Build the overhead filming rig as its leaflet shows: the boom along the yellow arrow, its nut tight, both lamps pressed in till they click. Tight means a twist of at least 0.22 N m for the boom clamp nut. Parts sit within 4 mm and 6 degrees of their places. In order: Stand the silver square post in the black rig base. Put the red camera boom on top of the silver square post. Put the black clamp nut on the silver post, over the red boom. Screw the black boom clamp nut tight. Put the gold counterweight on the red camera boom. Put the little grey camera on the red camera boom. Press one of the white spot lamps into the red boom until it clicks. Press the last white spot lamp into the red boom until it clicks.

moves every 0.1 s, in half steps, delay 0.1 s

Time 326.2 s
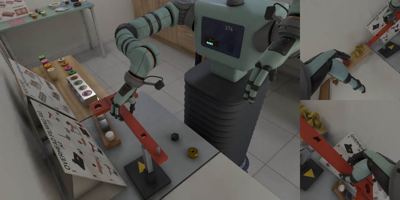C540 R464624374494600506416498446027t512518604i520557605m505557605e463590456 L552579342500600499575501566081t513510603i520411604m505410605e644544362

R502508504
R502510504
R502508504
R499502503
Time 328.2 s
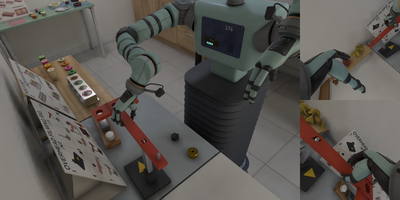C540 R464631374494600505416497446027t512518604i520557605m505557605e463593456 L552579342500600499575501566081t513510603i520411604m505410605e644544362

R502514504
R503512503
R503506501
hold
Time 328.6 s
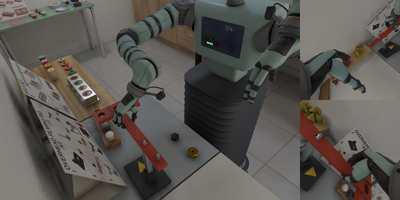C540 R464635374494600505416497446027t513518604i520557605m505557605e463596457 L552579342500600499575501566081t513510603i520411604m505410605e644544362

hold
hold
Rt501510498i499495498m500496498
Rt499500500i500499500m500499500
Rt500499500i500501500m500501500
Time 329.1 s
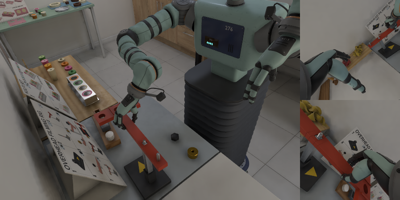C540 R464635374494600505416497446027t512517604i520557605m505557605e464596457 L552579342500600499575501566081t513510603i520411604m505410605e644544362

R500492504t500499500i500502500m500502500
R500482504499500498500t500499500i500502500m500502500
R499470503497500497500t500498500i500503500m500503500
R499456503495500493500t500492500i500509500m500509500
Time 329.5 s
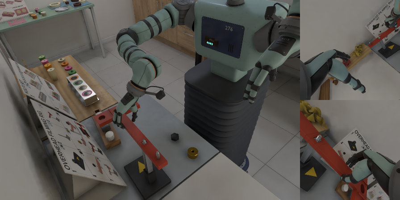C540 R464633374494600505416498446032t512515605i520559605m506560606e463595457 L552579342500600499575501566081t513510603i520411604m505410605e644544362

R500450504494500492500t501489500i500513500m500513500
R498464505495500493500t501493500
R499482503496500495500
R499492503
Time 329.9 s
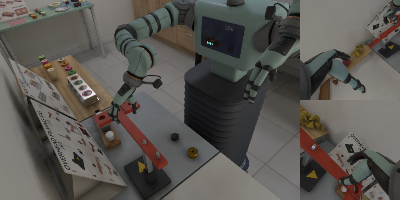C540 R464625374500600500416500446053t513506605i520572606m506572606e462591458 L552579342500600499575501566081t513510603i520411604m505410605e644544362

hold
hold
hold
L500496504500502500500
L499492503499506503500
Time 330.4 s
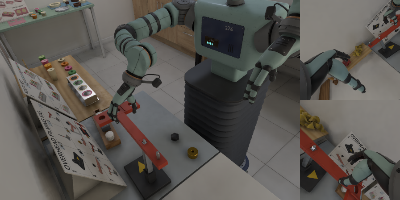C540 R464625374500600500416500446054t513506605i520573605m506573606e462591458 L552579342500600499576501565081t513510603i520411604m505410605e644544362

L496486502499514507500e507512495
L494482502498522510500e510518492
L490478502497528512500e510524487
L486472502494534518500e508530484
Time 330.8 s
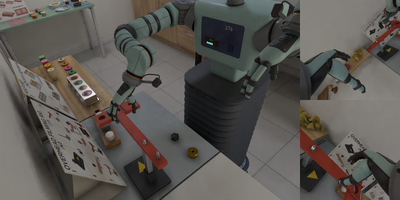C540 R464625374500600500416500446054t513506605i520573605m506573606e462591458 L550576342492600498585507553081t513510603i520411604m505410605e646549360

L481468501490540522500e509538479
L475462502486546528500e504546472
L469456504481550532500e495550467
L464450507474554537500e485552465
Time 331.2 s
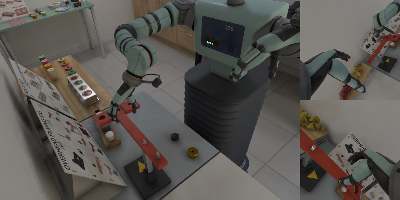C540 R464625374500600500416500446054t513506605i520573605m506573606e462591458 L544568342471596494594529519081t513510603i520411604m505410605e646558354

L455442511466556543500e474556459
L445434514459554548500e461558454
L436428523455554554500e443550452
L424444545463556552500e419558447
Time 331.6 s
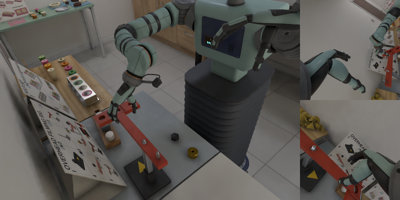C540 R464625374500600500416500446054t513506605i520573605m506573606e462591458 L531553344436576488575558468081t513510603i520411604m505410605e638569344

L416508574495554528500e397578446
L416624573526538478500e388604456
L424730545538508432500e399616476
L443772530534482410500e415616495
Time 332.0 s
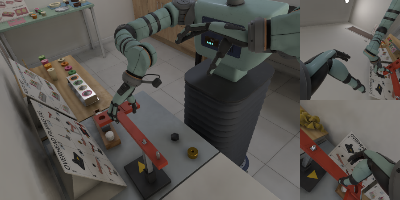C540 R464625374500600500416500446054t513506605i520573605m506573606e462591458 L515571356438578511567559454081t513510603i520411604m505410605e621583336

L468766537524466407500e424610510
L486746549514458414500e429608523
L499716559502454428500e434602534
L504688566492450440500e440598543
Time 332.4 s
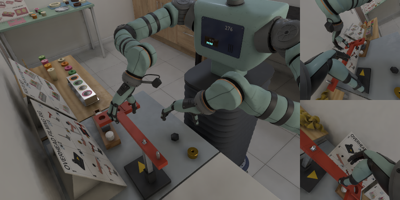C540 R464625374500600500416500446054t513506605i520573605m506573606e462591458 L510634366500598518599503487081t513510603i520411604m505410605e600614340

L504656570485448454500e444590552
L502624571482448468500e449582559
L501596569480450483500e457574562
L500572567478454494500e464568563
